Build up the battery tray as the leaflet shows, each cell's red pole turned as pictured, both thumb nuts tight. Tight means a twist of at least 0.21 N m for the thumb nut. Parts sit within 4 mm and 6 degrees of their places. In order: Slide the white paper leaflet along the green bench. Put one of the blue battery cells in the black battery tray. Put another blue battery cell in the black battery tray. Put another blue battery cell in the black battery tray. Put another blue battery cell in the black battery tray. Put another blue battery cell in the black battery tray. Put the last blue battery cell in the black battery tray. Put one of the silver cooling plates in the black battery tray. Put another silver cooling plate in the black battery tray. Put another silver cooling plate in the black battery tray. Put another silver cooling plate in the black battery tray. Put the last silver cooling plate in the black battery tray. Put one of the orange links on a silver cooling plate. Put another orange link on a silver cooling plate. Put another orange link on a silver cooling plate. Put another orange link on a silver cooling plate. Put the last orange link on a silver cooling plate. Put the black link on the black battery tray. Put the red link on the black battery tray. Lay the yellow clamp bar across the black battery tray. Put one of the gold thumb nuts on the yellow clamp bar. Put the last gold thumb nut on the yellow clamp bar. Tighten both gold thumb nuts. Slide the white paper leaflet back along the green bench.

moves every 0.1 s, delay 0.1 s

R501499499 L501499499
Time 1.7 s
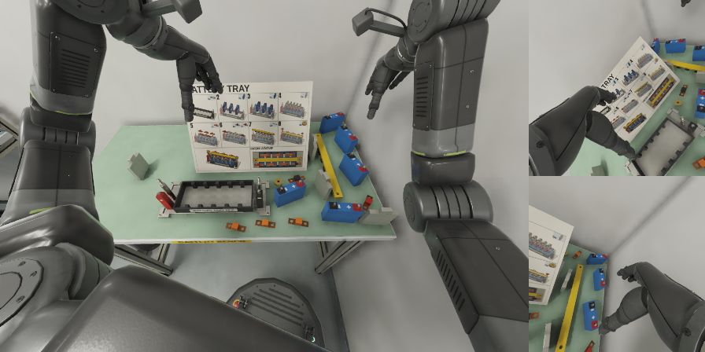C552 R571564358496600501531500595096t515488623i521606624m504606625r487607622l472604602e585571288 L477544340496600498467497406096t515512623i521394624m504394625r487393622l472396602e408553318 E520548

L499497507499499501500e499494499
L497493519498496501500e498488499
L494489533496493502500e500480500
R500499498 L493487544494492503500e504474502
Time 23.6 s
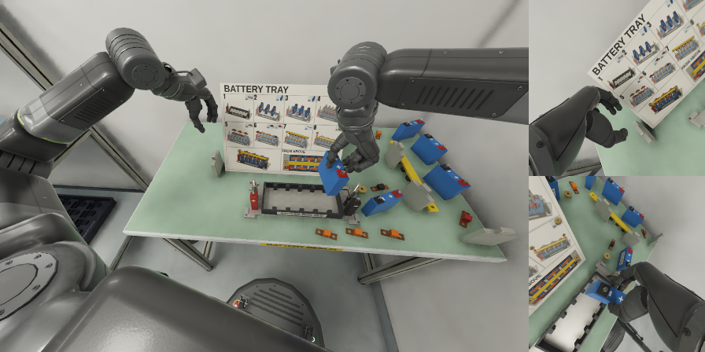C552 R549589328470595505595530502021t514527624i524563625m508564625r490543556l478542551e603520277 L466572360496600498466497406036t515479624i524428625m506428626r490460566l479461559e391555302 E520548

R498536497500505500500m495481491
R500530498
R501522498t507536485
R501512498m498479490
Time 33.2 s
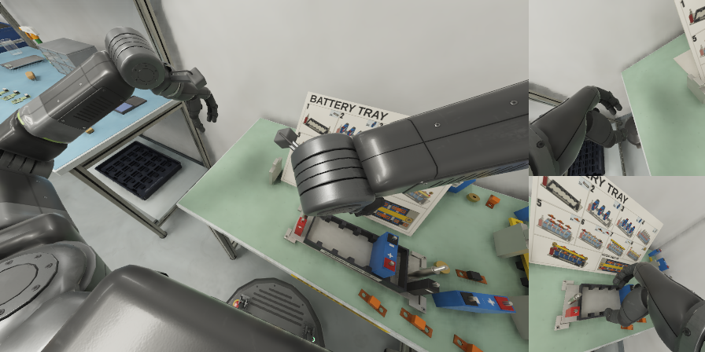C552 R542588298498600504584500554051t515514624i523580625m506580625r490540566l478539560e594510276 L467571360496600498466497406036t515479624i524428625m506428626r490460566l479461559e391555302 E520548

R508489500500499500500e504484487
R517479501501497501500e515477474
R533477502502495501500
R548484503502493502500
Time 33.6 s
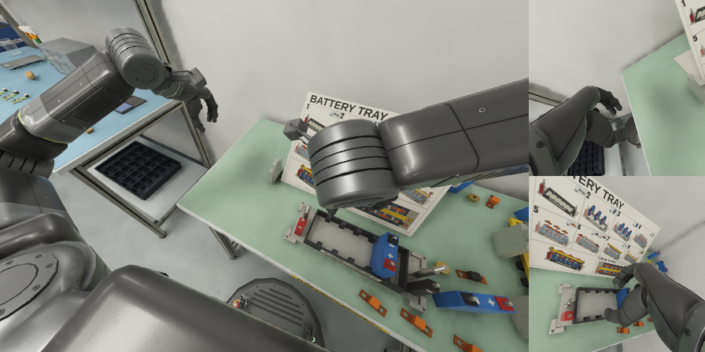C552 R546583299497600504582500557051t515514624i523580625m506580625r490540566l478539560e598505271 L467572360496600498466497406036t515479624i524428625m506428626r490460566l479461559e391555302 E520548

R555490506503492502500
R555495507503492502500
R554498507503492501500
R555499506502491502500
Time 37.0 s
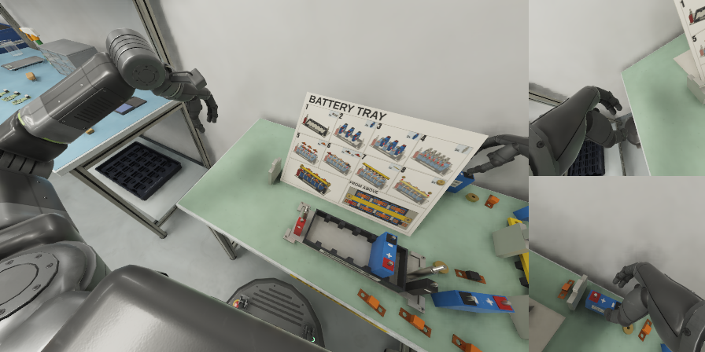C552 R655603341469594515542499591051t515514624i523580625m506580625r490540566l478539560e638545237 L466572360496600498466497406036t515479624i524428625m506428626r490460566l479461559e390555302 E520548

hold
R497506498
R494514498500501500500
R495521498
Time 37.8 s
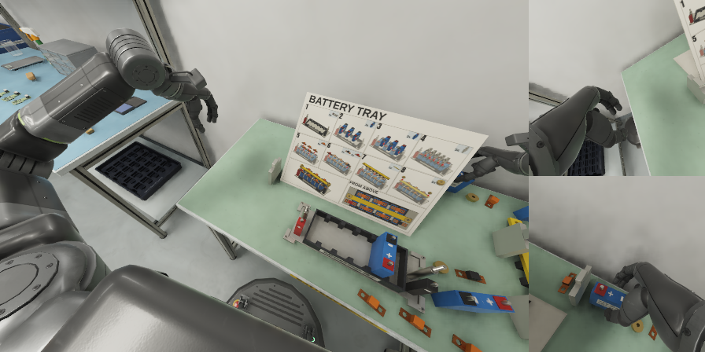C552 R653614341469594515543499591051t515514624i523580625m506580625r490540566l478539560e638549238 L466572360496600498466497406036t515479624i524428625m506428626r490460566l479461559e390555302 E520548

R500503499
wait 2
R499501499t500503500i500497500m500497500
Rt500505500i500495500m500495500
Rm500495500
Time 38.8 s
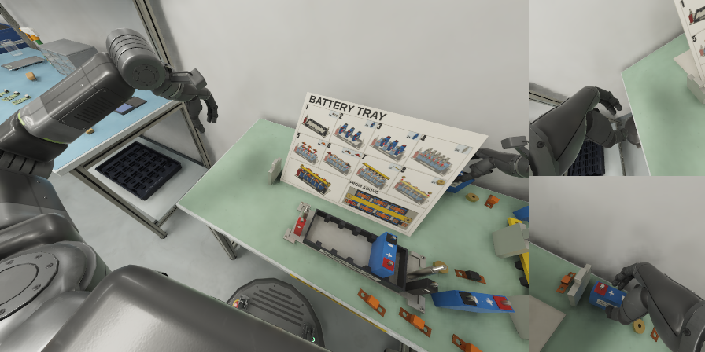C552 R654616341469594516543499591038t515520624i523573625m506573625r490540565l478539560e638550238 L466572360496600498466497406036t515479624i524428625m506428626r490460566l479461559e390555302 E520548

Rt500503500i500495500m500495500
Rt500503500i500495500m500495500
Rt500504500i500495500m500495500
Rt500504500i500495500m500495500
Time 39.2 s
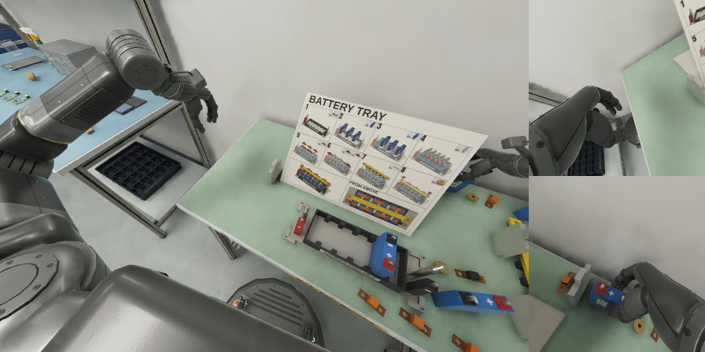C552 R654616341469594516542499591028t515523624i523567625m506567625r490540565l478539560e638550238 L466572360496600498466497406036t515479624i524428625m506428626r490460566l479461559e390555302 E520548

Rt500504500i500497500m500498500
Rt500505499i500496499m500497499
R499501498t501520494i499490496m500490495r500501498l501500498
Rt503533487i498483493m499483492r500500497
Rt504537484i497481492m499482491r500500497l501500497
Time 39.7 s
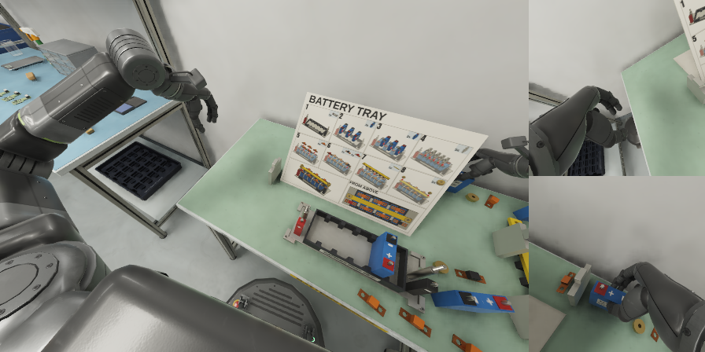C552 R653616341469594516543499590022t515526624i524563625m506563625r490541564l479539559e638550238 L466572360496600498466497406036t515479624i524428625m506428626r490460566l479461559e390555302 E520548

Ri497481493m499481492r500500497l501500497
Ri497480493r500500497
R499498499r500500497l500500498
R499494498m498481491r500500497l500500498
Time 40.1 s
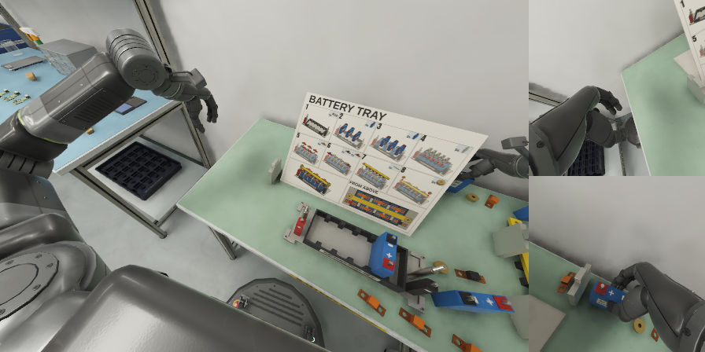C552 R653616341469594516543499590020t516528624i525563625m507563625r490540561l479539556e638550238 L466572360496600498466497406036t515479624i524428625m506428626r490460566l479461559e390555302 E520548

R499484498e501490497
R498470496500499500500r500501498l500501498
R494458490500496500500
R490453481500493500500
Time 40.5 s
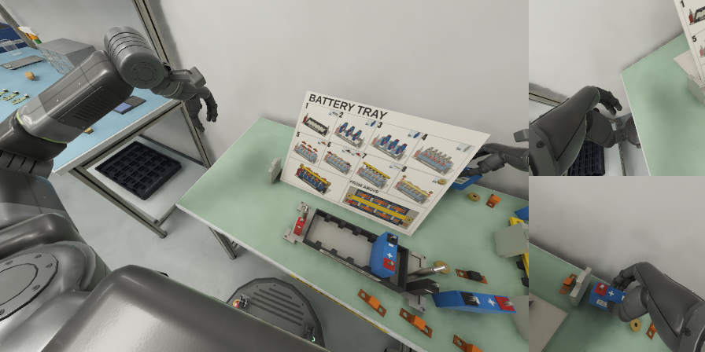C552 R652608339469594515541499591021t515527624i525563625m505563625r491541558l479540553e638547236 L466571359496600498466497406036t515479624i524428625m506428626r490460566l479461559e390555302 E520548

R486456472501489500500t505536484r499501499l500501498
R483465465500485500500
R480474460500483500500e505497466
R478479456500481501500r500501499l500501499e503499463
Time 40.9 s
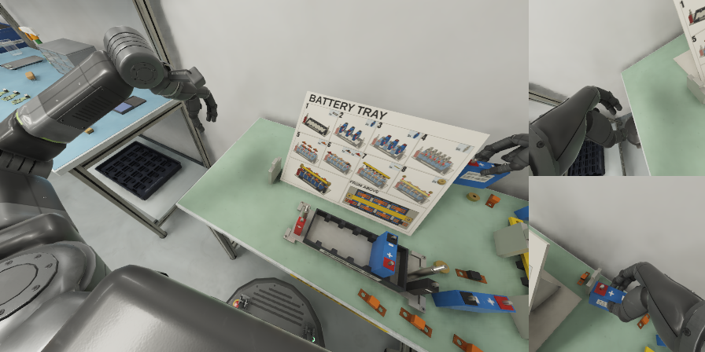C552 R647593327467594510525499597021t515527624i525563625m505563625r490542557l478541551e640543224 L466571360496600498466497406036t515479624i524428625m506428626r490460566l479461559e390555302 E520548

R477486453500480501500e502503463
R477490453500480500500
R476491452499480500500
R475491453499479501500
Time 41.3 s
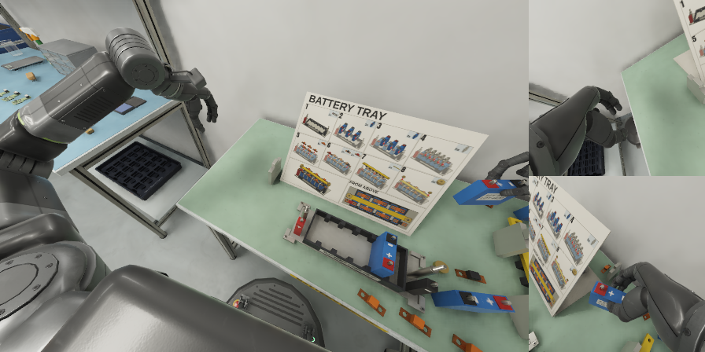C552 R637588306466594501498499600021t515527624i525563625m505563625r490542556l478542551e641544209 L466572360496600498466497406036t515479624i524428625m506428626r490460566l479461559e390555302 E520548

R472492457499480501500
R469493460500480501500
R465493464500480500500
R462493469499480500500
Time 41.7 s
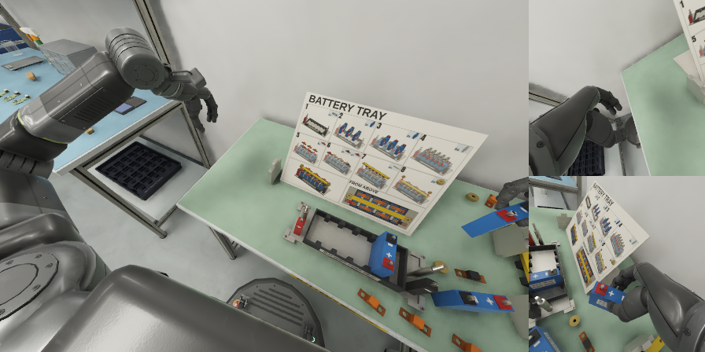C552 R626586287467594491470499595021t515527624i525563625m505563625r490542556l478542551e639547196 L466572360496600498466497406036t515479624i524428625m506428626r490460566l479461559e390555302 E520548

R456492476499479501500
R450492483499479501500
R446492492499481501500t506536484i495480492r500501500
R444492501499482500500
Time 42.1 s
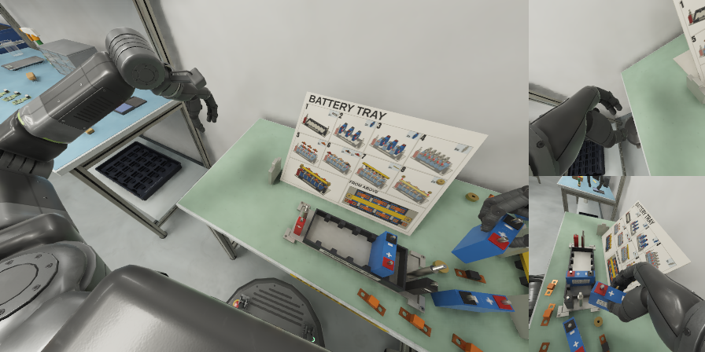C552 R608583277471594481444499583021t515527624i525563625m505563625r490542556l478542551e639548193 L466571360496600498466497406036t515479624i524428625m506428626r490460566l479461559e390555302 E520548

R443493508500483500500e506488531
R443494513500485501500e505485538 Le499496499
R446497515500486501500e503485542 Le501502501
R448501515500487500500e501488546
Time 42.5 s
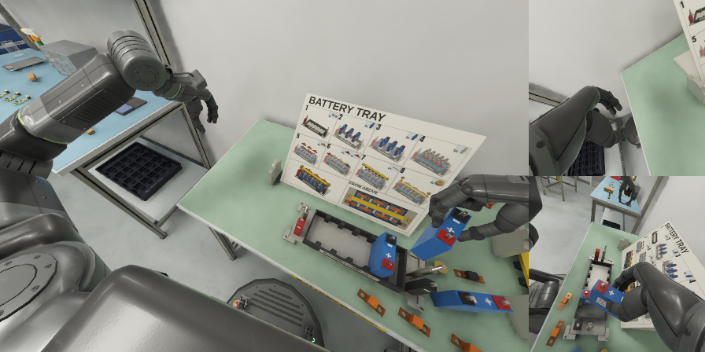C552 R585582280476594474426500567020t518527624i521563625m505562625r490543556l478542551e641544204 L466572360496600498466497406036t515479624i524428625m506428626r490460566l479461559e390554302 E520548

R452506514500488500500t502537484m501484492e498489545
R455512513500489501500e496491543
R462521511500490501500
R470529508500492501500
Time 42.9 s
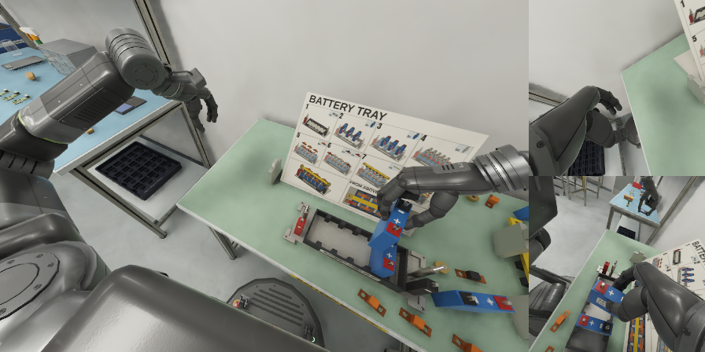C552 R566586285481594470415500553020t518527624i521563625m507562625r490543556l478542551e640539223 L466572360496600498467497406036t515479624i524428625m506428626r490460566l479461559e390555302 E520548

R479534505501495500500t501537484
R488535502501497500500
R495531501
R499525500e499507505
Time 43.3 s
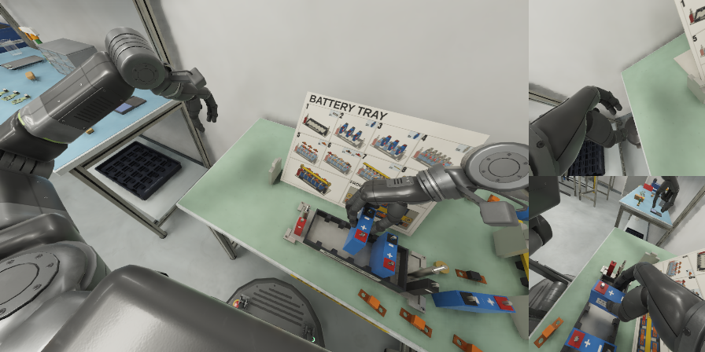C552 R559600287484594469411500547020t517527624i521563625m507562625r490543556l478542551e639542234 L466572360496600498466497406036t515479624i524428625m506428626r490460566l479461559e391555302 E520548

R500514499
R500504499
R500499499t501536484
hold
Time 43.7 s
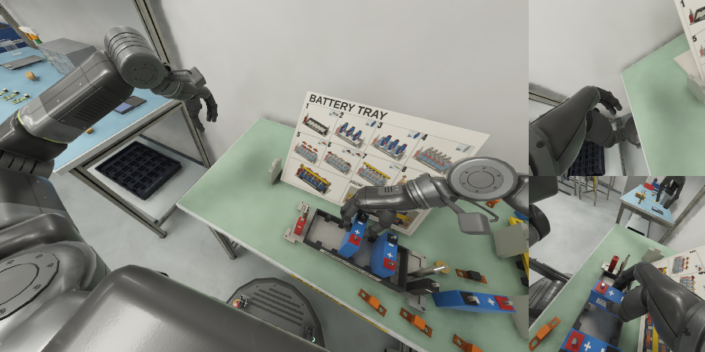C552 R558606287483594469412500547020t517527624i521563625m507562625r490543556l478542551e638544236 L466571360496600498466497406036t515479624i524428625m506428626r490460566l479461559e390555302 E520548

hold
hold
hold
R501498499
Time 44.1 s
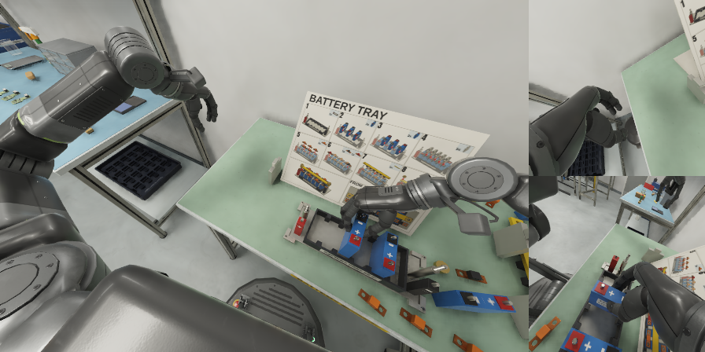C552 R558606287483594469412500547020t516527624i521563625m507562625r490543556l478542551e638544236 L466571360496600498466497406036t515479624i524428625m506428626r490460566l479461559e390555302 E520548

hold
R501498499
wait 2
R499498500496499499500t501536484i500480492
R497498500493497499500
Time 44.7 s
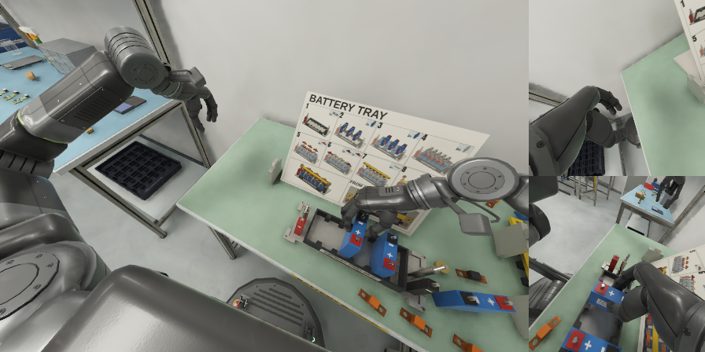C552 R559606287483594469412500547020t516527624i521563625m507562625r490543556l478542551e639544235 L466571360496600498466497406036t515479624i524428625m506428626r490460566l479461559e390555302 E520548

R497500503492497498500
R498502504493499497500i496482493m498481490
R498502503496497498500
R498501501499495499500t507536484i496484493
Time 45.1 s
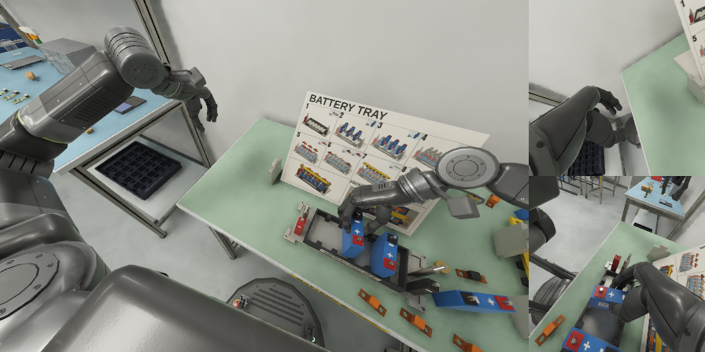C552 R558606287487590459410507544020t511527624i525561625m508564625r490543556l478542551e636544242 L466571360496600498466497406036t515479624i524428625m506428626r490460566l479461559e391555302 E520548

R499501502500496500500
R501501502500498500500t508536484i497483493
R501502501501499499500
R501503500503501499500t508537484
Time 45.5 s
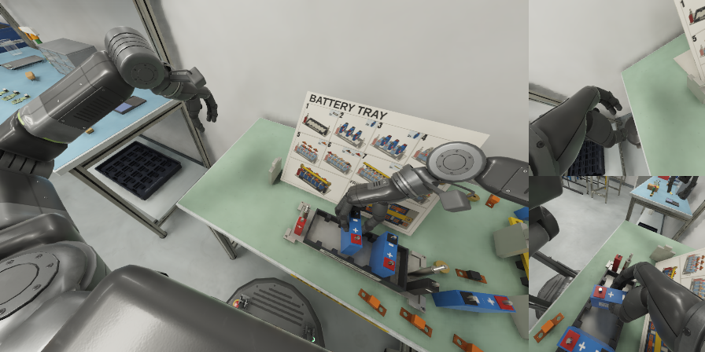C552 R558606288490590458408508539020t512527624i524561625m509563625r490543556l478542551e635544245 L466571360496600498466497406036t515479624i524428625m506428626r490460566l479461559e391555302 E520548

R500503499503504499500
R501502499502506500500
R502503498503505501500t508538483m496481492
R503505497504502502500
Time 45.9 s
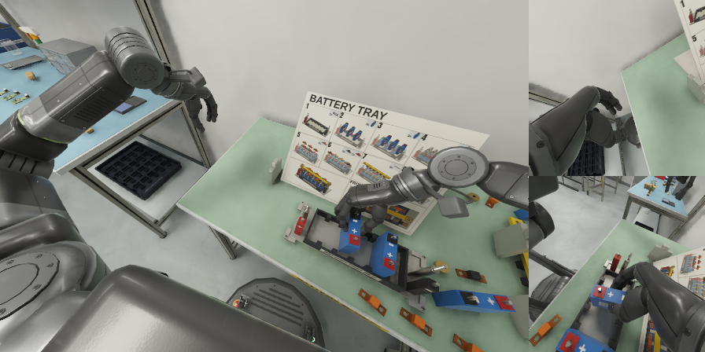C552 R558607289489592462410507543020t513527624i524561625m509563624r490543556l478542551e636544243 L466571360496600498466497406036t515479624i524428625m506428626r490460566l479461559e391555302 E520548

R504507494505500503500
R505508494505500504500
R506507496t508538483m499483493
hold
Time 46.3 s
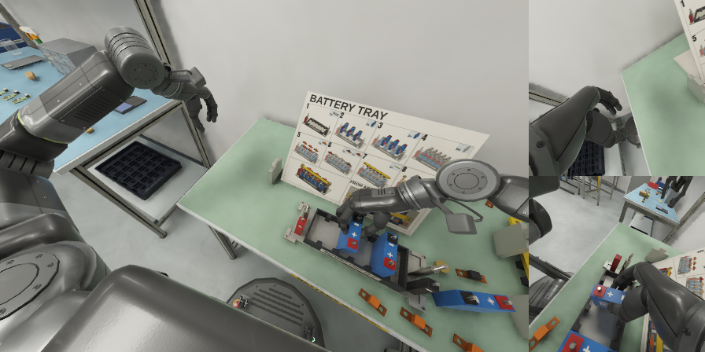C552 R558609287484594469410500544021t514527624i523562625m506563624r490543556l478542551e639546238 L466571360496600498466497406036t515479624i524428625m506428626r490460566l479461559e391555302 E520548

R504505500499500500500
hold
hold
R503504501
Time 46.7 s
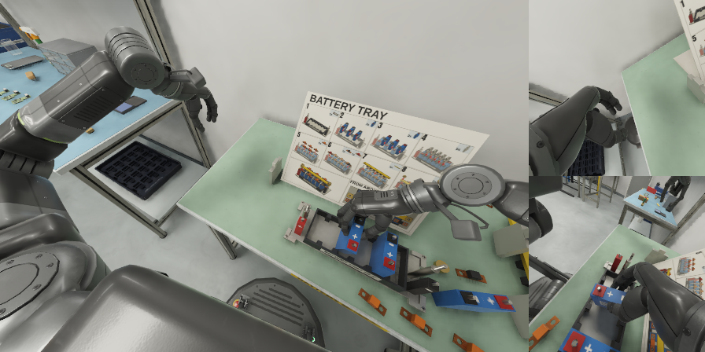C552 R558609287483594470410498544021t515526624i523562625m505563624r490543556l478542551e639547237 L466571360496600498466497406036t515479624i524428625m506428626r490460566l479461559e391555302 E520548

hold
R503499501
R504494501
R503490501e499492501
R501487500
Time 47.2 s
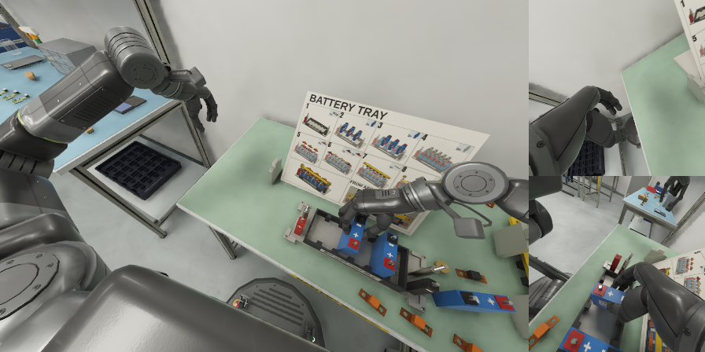C552 R559608287483594470410498544021t516527624i523562625m504562625r490543556l478542551e639547236 L466571360496600498466497406036t515479624i524428625m506428626r490460566l479461559e391555302 E520548

R499490499
R499495499
hold
Rt503537483i498480492m501485493
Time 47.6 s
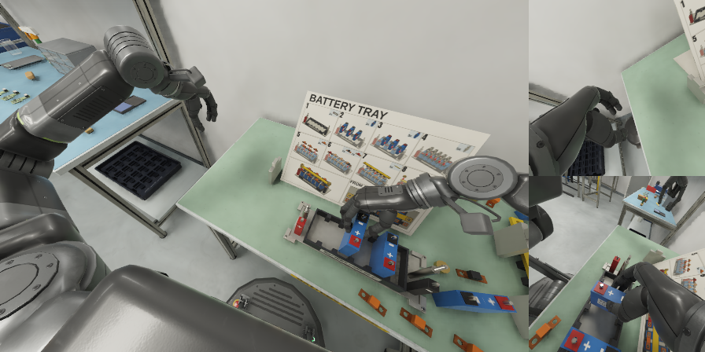C552 R558606287483594469410499544020t517527624i523563625m504562625r490543556l478542551e638545236 L466571360496600498466497406036t515479624i524428625m506428626r490460566l479461559e391555302 E520548

hold
hold
R500497499497498501500i497481493m500483492
R500495499495496503500
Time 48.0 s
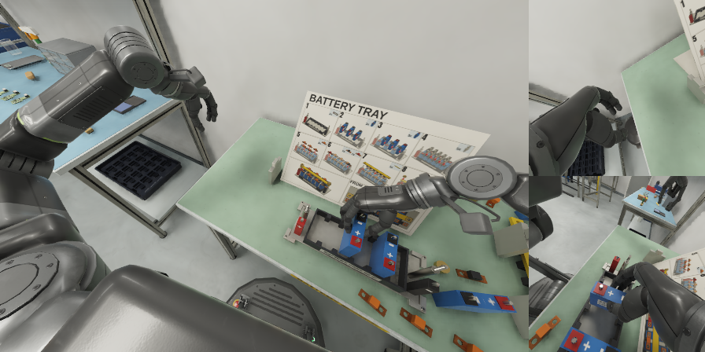C552 R558606287483593469410499544021t516527624i525562625m506563626r490543556l478542551e638545236 L466571360496600498466497406036t515479624i524428625m506428626r490460566l479461559e390555302 E520548

R501496500495496504500
R501498500496498503500
R500499500497500501500
R500499499
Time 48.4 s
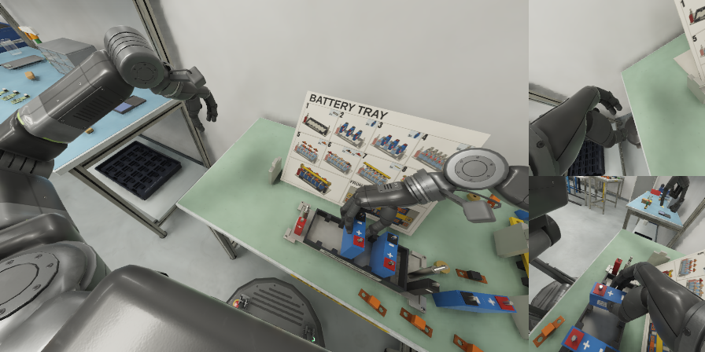C552 R558605286481590462409498541021t516527624i526562625m508563626r490543556l478542551e638546238 L466571360496600498466497406036t515479624i524428625m506428626r490460566l479461559e390555302 E520548

R501499499500500500500
hold
Rt505537484m497482491
R500498499
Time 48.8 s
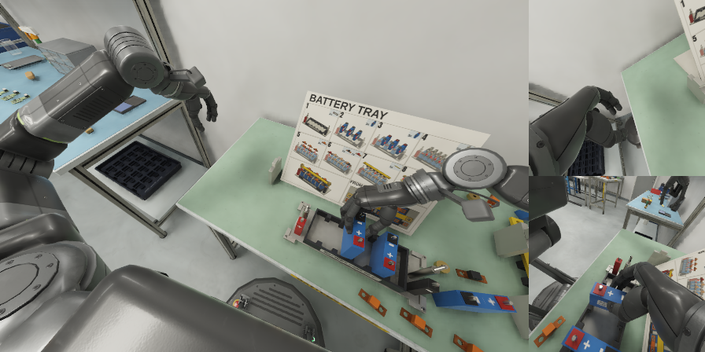C552 R559605286481590461409498541021t516527624i526562625m508563626r490543556l478542551e638546239 L466571360496600498466497406036t515479624i524428625m506428626r490460566l479461559e390555302 E520548

hold
R500498499501503499500
R500498499501505499500
R500497499501507498500
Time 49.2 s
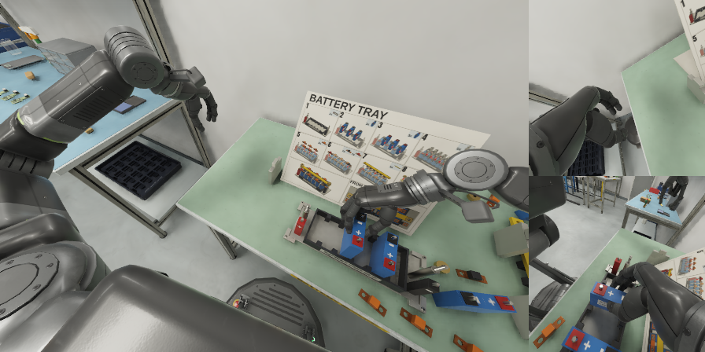C552 R558605286480590462410498543021t516527624i525562625m505563626r490543556l478542551e638546238 L466571360496600498466497406036t515479624i524428625m506428626r490460566l479461559e390555302 E520548

R501498499501507498500
R501498500501506499500
R501499500501505500500
hold
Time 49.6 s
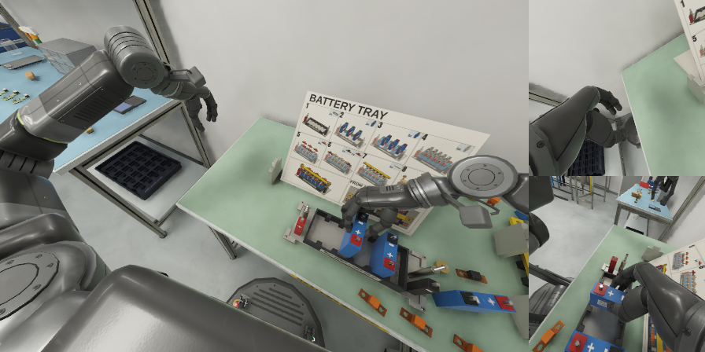C552 R558605287479591465414499551021t516527624i525562625m505563626r490543556l478542551e639545236 L466571360496600498466497406036t515479624i524428625m506428626r490460566l479461559e390555302 E520548

Rt506537484i495480492
hold
hold
R500498501497498499500
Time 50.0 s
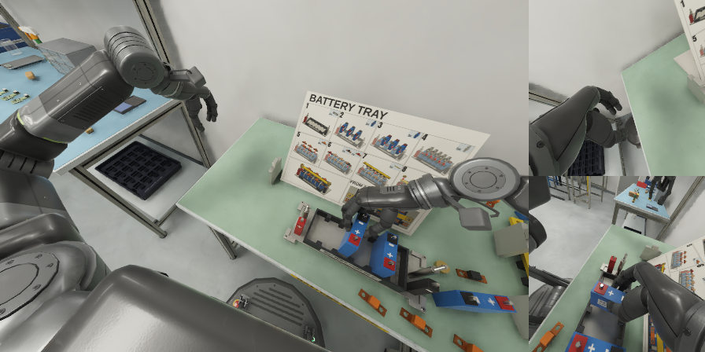C552 R558605287478591466415499552020t517527624i522563625m504562625r490543556l478542551e639545235 L466571360496600498466497406036t515479624i524428625m506428626r490460566l479461559e390555302 E520548

R499498502493496499500
R498498503492496499500
R499498502494498499500
Rt503537484m501484492
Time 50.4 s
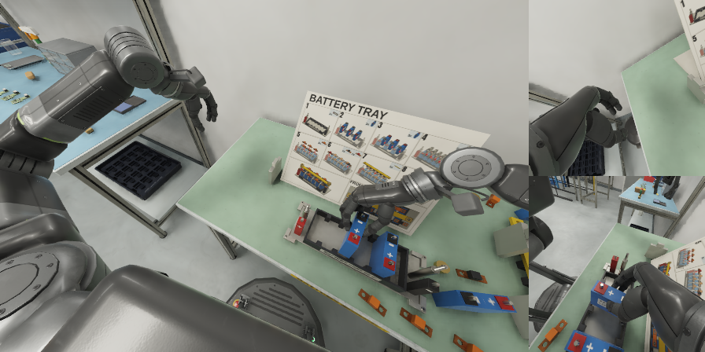C552 R558605287481588457413505548020t517527624i522563625m504562625r490543556l478542551e637545240 L466571360496600498466497406036t515479624i524428625m506428626r490460566l479461559e390555302 E520548

R500499499499500500500
hold
hold
hold
